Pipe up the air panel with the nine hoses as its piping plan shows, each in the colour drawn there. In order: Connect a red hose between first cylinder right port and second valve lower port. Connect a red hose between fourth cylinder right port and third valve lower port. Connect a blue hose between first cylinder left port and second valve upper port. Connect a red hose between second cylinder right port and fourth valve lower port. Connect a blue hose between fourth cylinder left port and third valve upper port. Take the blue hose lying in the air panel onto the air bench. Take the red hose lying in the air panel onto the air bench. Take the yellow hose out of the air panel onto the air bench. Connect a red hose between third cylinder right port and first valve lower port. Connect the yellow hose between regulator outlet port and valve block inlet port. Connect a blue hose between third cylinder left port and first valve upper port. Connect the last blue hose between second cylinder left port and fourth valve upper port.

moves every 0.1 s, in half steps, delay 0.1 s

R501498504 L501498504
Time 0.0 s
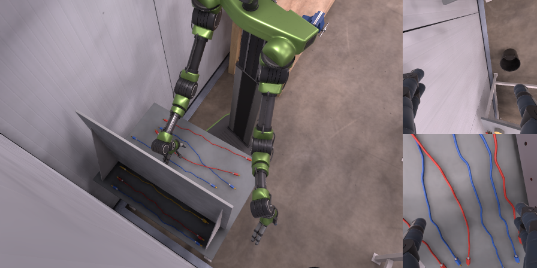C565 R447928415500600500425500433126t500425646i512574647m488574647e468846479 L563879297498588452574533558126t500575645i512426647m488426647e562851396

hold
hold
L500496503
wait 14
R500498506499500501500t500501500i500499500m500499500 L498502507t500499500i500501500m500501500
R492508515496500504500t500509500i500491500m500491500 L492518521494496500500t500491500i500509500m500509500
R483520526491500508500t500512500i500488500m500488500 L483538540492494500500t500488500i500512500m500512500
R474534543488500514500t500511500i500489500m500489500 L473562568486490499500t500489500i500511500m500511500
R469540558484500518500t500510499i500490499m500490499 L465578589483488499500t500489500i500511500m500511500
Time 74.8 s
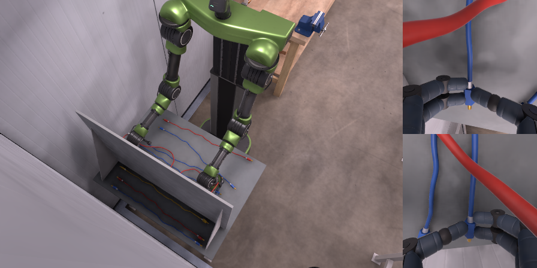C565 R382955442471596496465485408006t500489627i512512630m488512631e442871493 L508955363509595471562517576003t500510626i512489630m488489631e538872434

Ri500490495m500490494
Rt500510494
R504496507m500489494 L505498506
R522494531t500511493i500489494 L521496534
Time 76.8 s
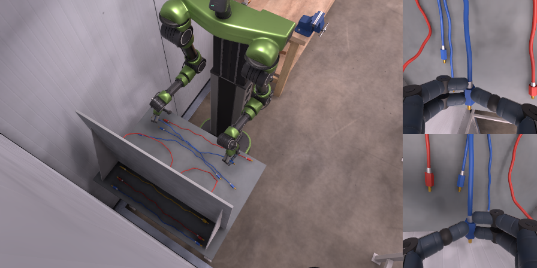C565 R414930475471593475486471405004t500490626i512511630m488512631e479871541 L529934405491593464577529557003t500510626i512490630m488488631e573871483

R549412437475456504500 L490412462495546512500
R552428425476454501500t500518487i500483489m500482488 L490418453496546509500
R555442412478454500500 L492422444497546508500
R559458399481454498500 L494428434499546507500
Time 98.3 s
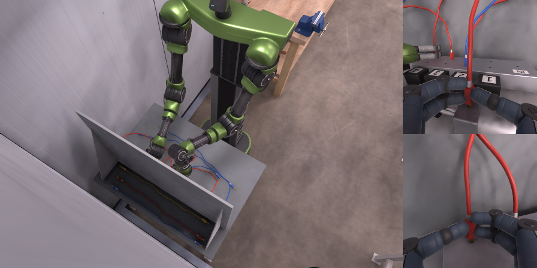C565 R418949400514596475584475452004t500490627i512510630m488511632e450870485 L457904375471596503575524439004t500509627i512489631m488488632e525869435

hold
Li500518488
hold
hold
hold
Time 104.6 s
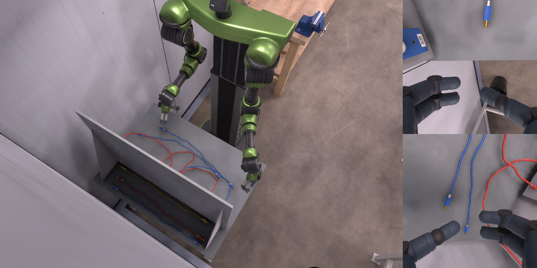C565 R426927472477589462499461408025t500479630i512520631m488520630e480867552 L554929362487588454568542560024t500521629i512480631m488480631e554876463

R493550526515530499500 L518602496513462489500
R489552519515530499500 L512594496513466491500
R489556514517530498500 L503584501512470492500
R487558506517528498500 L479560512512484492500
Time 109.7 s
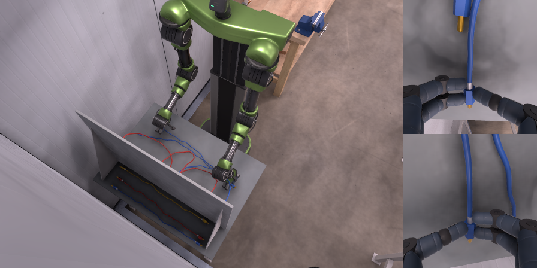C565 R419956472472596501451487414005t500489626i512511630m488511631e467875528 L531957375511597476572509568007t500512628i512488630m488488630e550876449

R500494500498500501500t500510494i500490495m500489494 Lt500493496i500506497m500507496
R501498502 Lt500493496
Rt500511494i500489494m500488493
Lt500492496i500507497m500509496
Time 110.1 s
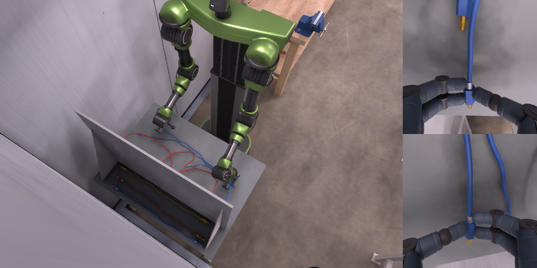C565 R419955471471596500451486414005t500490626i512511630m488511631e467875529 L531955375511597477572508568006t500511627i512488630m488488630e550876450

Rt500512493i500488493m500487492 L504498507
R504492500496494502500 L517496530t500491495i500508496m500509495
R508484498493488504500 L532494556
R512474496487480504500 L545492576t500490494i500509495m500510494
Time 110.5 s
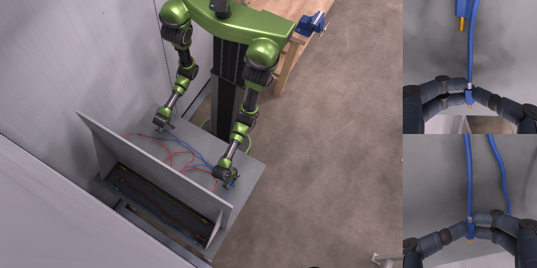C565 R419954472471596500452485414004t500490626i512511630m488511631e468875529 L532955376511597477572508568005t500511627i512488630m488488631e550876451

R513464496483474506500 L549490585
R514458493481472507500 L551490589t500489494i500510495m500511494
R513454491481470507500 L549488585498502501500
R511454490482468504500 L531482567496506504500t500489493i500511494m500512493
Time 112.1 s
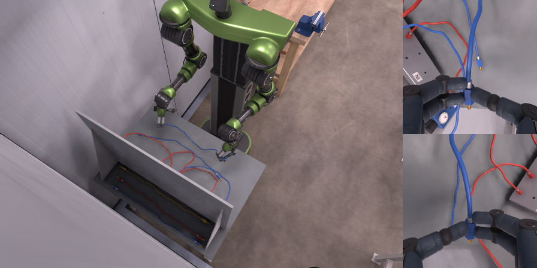C565 R422924462485586452514453413004t500490626i512511630m488511631e479869546 L516920404465585461584547527004t500509626i512489631m488488631e579869484

R478442469494464496500 L380420520496534518500
R474444466496464497500 L373428519497536517500t500483488i500516490m500518489
R473446464499464498500 L369438516498538514500
R471448461501464497500 L364452514499540512500t500484488
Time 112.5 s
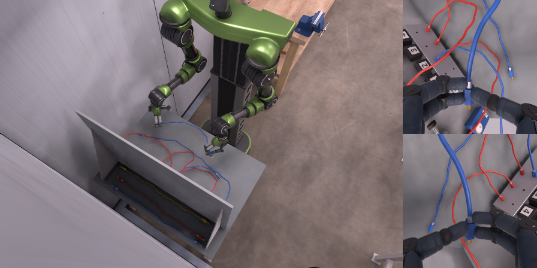C565 R419915457497585447530450419004t500490626i512511630m488511631e478872539 L496907407450580466583556510003t500509626i512489631m488488631e577872475

R468452458502464499500 L360466511500540509500t500487491i500513492m500515491
R464456455504464500500 L357486509502542504500t500487492i500512493
R463460453505464502500 L357508504502544499500
R462462450506464504500 L364536496501544493500t500486491i500513492
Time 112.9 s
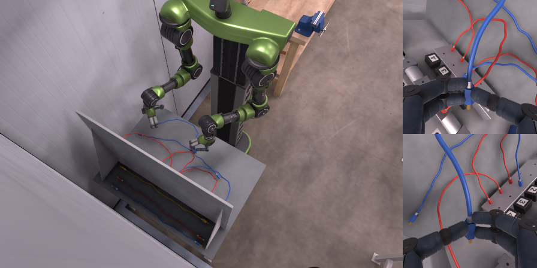C565 R414907450508585448546451426004t500490626i512511630m488511631e471875529 L474901409440577478580559492003t500509626i512489631m488488631e564875463

R461468448508464503500 L374560489499544489500t500484489i500515490m500517489
R462474445510464506500 L389584484497542481500t500483487i500516489m500519488
R461478444511466508500 L404598478495540476500t500482486i500517489m500519487
R460484442510466511500 L420606473492538470500
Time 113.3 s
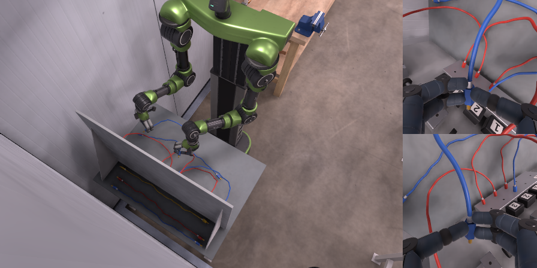C565 R408902442517588455561455435004t500490626i512511630m488511631e461876517 L453909408441581493579555472003t500509626i512489631m488488631e547876454

R459490440511466513500 L434608466488534468500
R458498438512468514500 L445600461485532465500
R459502436512470514500 L454590458482528464500
R463508438512472514500 L462570459481524467500
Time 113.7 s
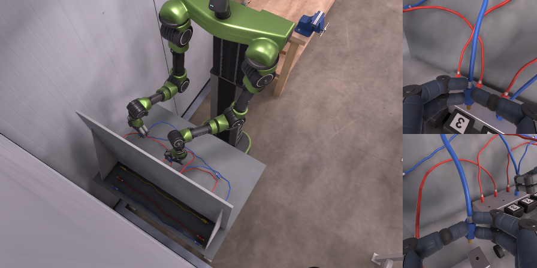C565 R400901431519592465576464446004t500490626i512511630m488511631e451875504 L440928402458591499580537452003t500509626i512489630m488488631e527871446

R468510444510476515500 L470552461480520470500
R473510455507480514500 L478530469483516475500
R481508467505486511500 L485516479487512482500
R490504480502492508500 L494506487490508489500
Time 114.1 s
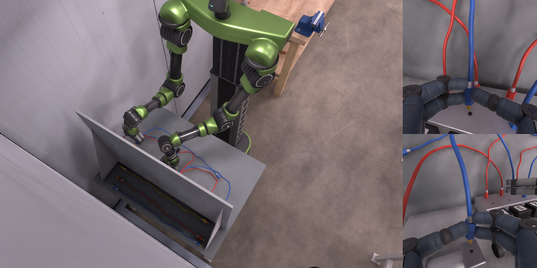C565 R394903423516595472585472455004t500490626i512511630m488511631e447873497 L435937396473596494578518440003t500509626i512489630m488488631e515867442

Lt500485489i500514491m500517489
Lt500487492i500512493m500515491
hold
R503500501
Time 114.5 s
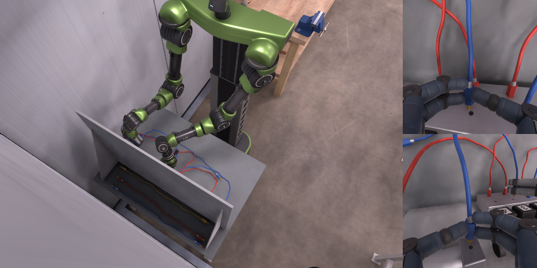C565 R393903421514595473587475457004t500490626i512511630m488511631e447873496 L434938395476597491577514438003t500509627i512489631m488488631e514866442

hold
hold
R499498494505500497500 L498500492505496497500
R496498487509500496500 L494500483511492495500
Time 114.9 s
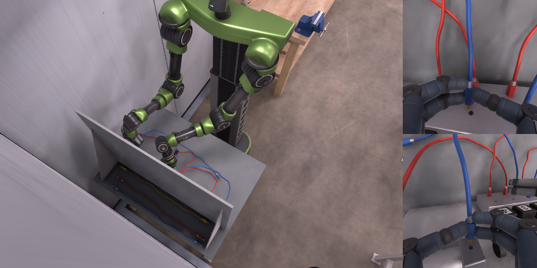C565 R393904421514595473587475457004t500490626i512511630m488511631e447873496 L434938395476597491577514438003t500509627i512489631m488488632e514866442

R494498483509500496500 L492500479
R494498483 L493500481
R494498487 L496498487
R495496489 L496496488
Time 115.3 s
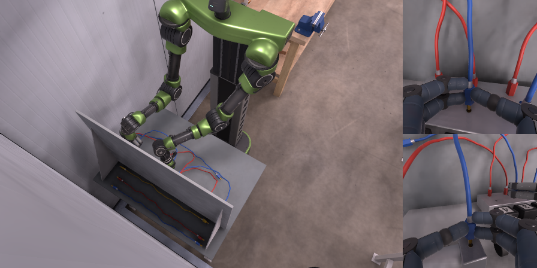C565 R392904418516596477586475456004t500490626i512511630m488511631e444872492 L433938392478597495579515441003t500509627i512489631m488488632e509863439

R496496491 L497494490
R494496487t500514491i500486492m500485491 L496494488
Rt500516489i500485491m500483489
Rt500518487i500483489m500481488 Lt500485490i500514491m500516490
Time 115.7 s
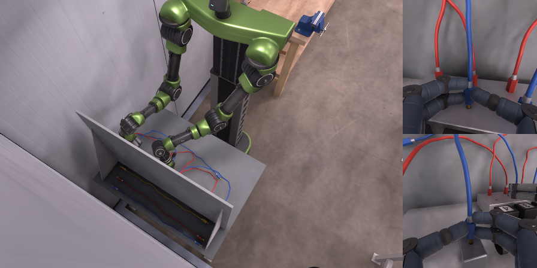C565 R391904418517596478586475456004t500490626i512511630m488512631e443871491 L432938391478597495579515441003t500509627i512489631m488488632e508862437

L496496493500500500500t500483488i500516490m500518488
Lt500482486i500517489m500520487
hold
hold
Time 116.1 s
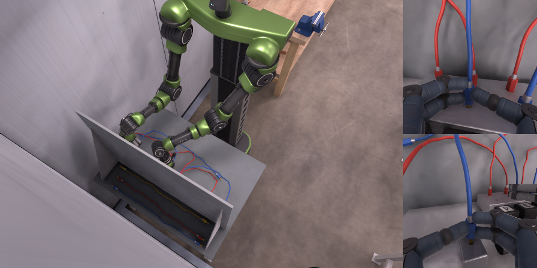C565 R391904418517596478586475456004t500491626i512511630m488512631e443871490 L432938390479598495579515441003t500509627i512489631m488488632e507861437

hold
R500498496 L495496489
R504498500 L492494484
R509498509 L489494479
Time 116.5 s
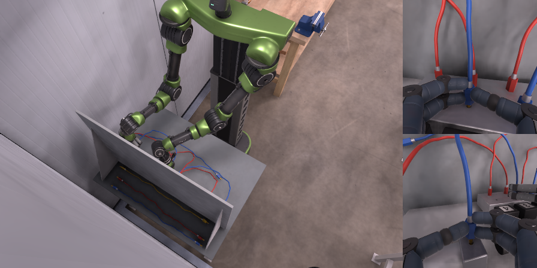C565 R391904418517596478586475456004t500491626i512511630m488512632e443871490 L432938390479598495579515441003t500509627i512490631m488488632e507861437

R514498515 L488492477
R516498519t500516488i500484490m500482488 L484490472
R512498516t500513491i500487492m500485490 L481488467
R508500507t500512492i500488493m500486491 L480488465
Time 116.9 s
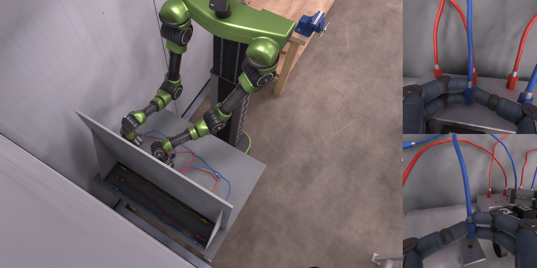C565 R393903420516596477586475456004t500490626i512510630m488512631e445872493 L431937388479598496579514441003t500509627i512489630m488488632e504859435

L483492470
R502502499 L483490470
L484492472
L491494482
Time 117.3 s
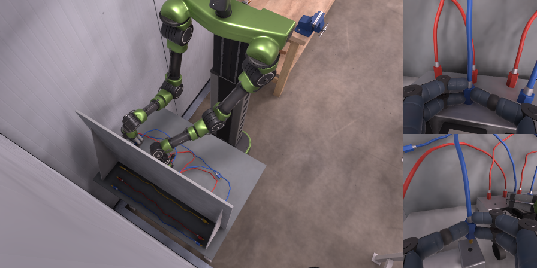C565 R394903421516596477586475456004t500490626i512511630m488512631e445872494 L431937388480598496579514441003t500509626i512489630m488488632e504858435

R499502494 L496496493
L499498498
L501498502
L503498501
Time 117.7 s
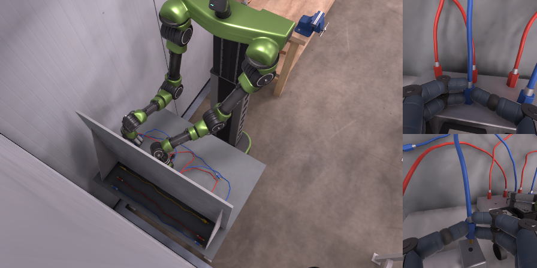C565 R393904421516596477586475456004t500490626i512511630m488512631e445872494 L431937388479598496580514441003t500509626i512489630m488488632e505859435

L503498501
hold
hold
hold
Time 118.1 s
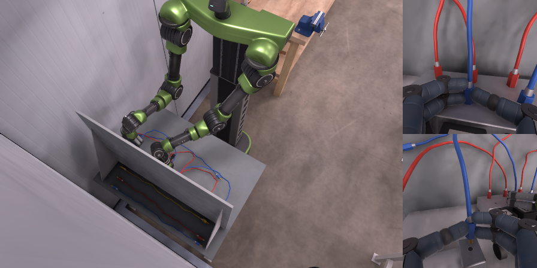C565 R393904420516596477586475456004t500490626i512511630m488512631e445872494 L431938388479598495580515441003t500509627i512490630m488488632e506860436

hold
hold
R505498502 Lt500484489i500515491m500518488
R506496504 Lt500487492i500512493m500515491
hold
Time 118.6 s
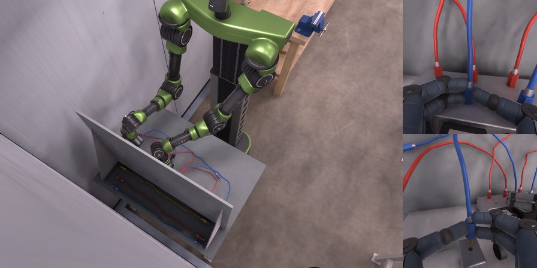C565 R393904421516596477586475456004t500490626i512511630m488512631e445872494 L431938388479598495580515441003t500509627i512490630m488488632e506860436

hold
hold
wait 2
R496496493501500497500 L502498499t500488492i500511493m500514491
R491494487503502496500 L499498498t500496497i500504496m500506494
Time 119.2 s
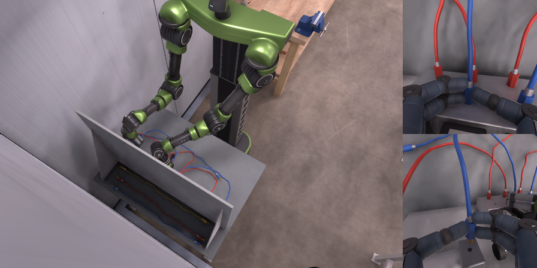C565 R394903421517596477586475456004t500490626i512511630m488512631e445872494 L431937388479598495580515441003t500509627i512490630m488488632e506860436

R489494483 Lt500507501i500495499m500496497
R492496484 L502496499t500512502i500491500m500492498
R493498486502500499500 L503492501t500512503i500490501m500492499
R494498487 L506484504i500491502
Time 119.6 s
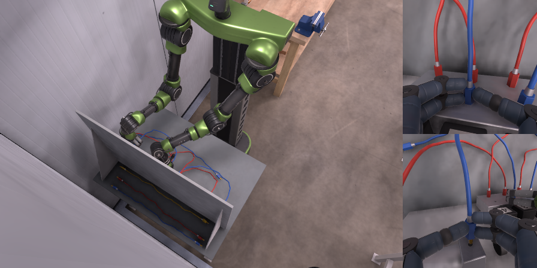C565 R392903419518596478585474455004t500490626i512511630m488512631e443871491 L431937388479598495580515441011t500514627i512486629m488485630e506860436

R494498487 L513474507t500503501i500496501
R497498490 L516464510i500499500
R498496492t500514490i500486491m500484490 L513468509t500499500i500501499m500500501
Rt500516488i500484490m500483488
